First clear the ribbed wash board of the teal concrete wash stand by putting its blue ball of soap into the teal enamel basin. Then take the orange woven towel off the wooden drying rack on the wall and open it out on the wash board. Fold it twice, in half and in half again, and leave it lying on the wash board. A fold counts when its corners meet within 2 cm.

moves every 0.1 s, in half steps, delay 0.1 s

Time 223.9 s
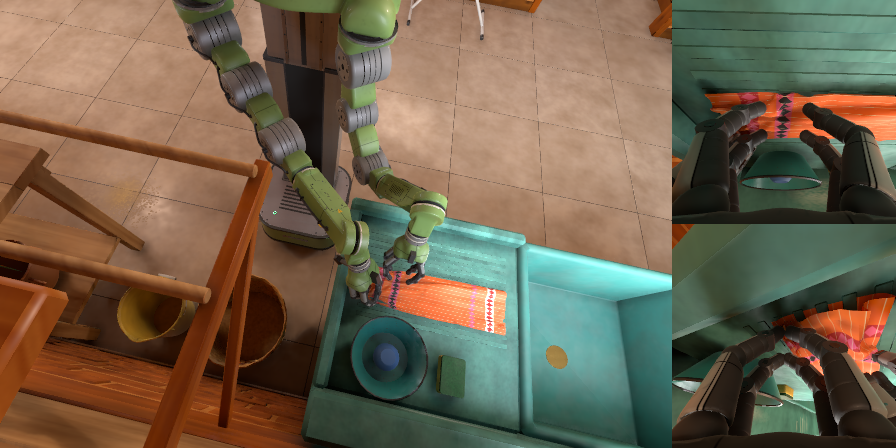C566 R535728295528588463561513578000t519494648i518508648m482505648r482495648e474666382 L558726311491591460598500478039t518528647i518472647m482472647r482528647e538711395

L498516502
L500510504
L498504502
L498500502
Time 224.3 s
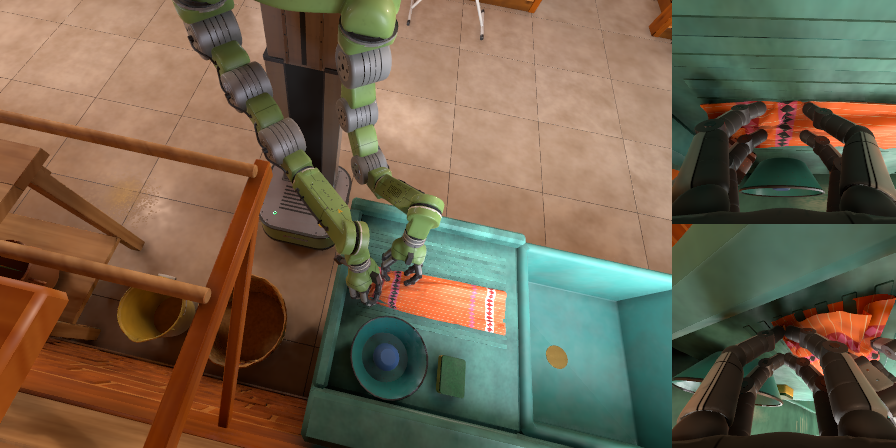C566 R536728295528588463561513578000t519494648i518508648m482505648r482495648e474666382 L558729312491591460598500478039t518528647i518472647m482472647r482528647e537712396

hold
Li500499500
hold
R496494504
R496492502
R494488498498502498500
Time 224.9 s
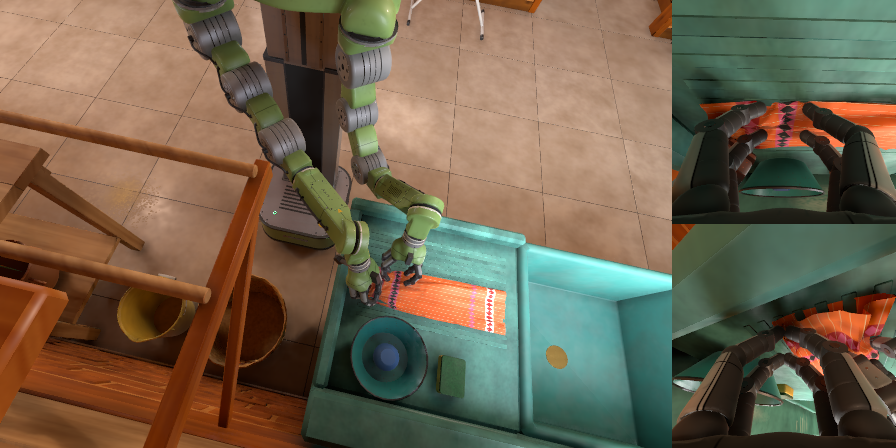C566 R535727295528588463561513578000t519494648i518508648m482505648r482495648e473667382 L558729311491591460598500478039t518528647i518472646m482472647r482528647e537713396

R494486496494504496500 L500500502
R492488494492504494500
R492490492490506494500
R492488490488506494500 L498500502i500499501
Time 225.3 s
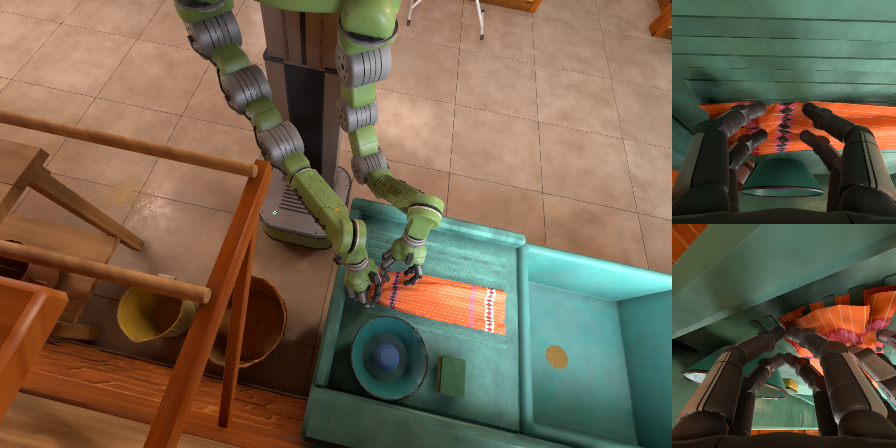C566 R534725293530586458564515576000t519494648i518508648m482505648r482495648e472671383 L558729311491591460598500478039t518528647i518472646m482472647r482528647e537713396

R492490492488506494500
R492492494492506494500
R494492496494504496500
hold
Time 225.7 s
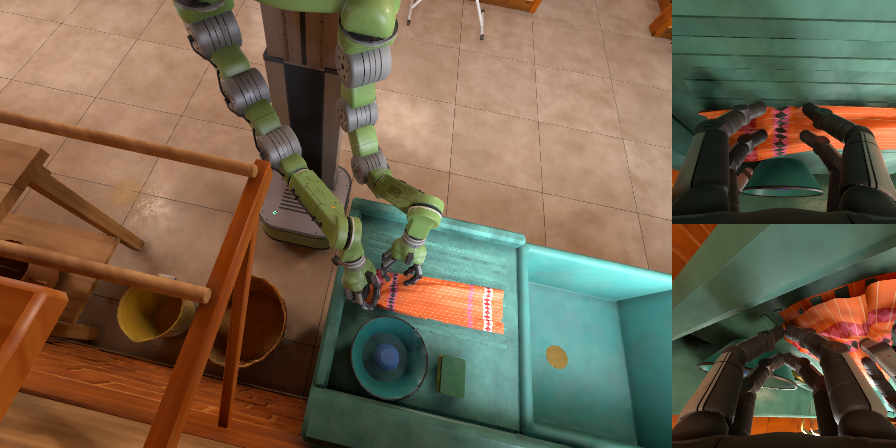C566 R533723291531582452567517572000t519494648i518508648m482505648r482495648e470677385 L558729312491591460598500478039t518528647i518472647m482472647r482528647e537712396

hold
hold
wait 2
R500500500
Li500498500
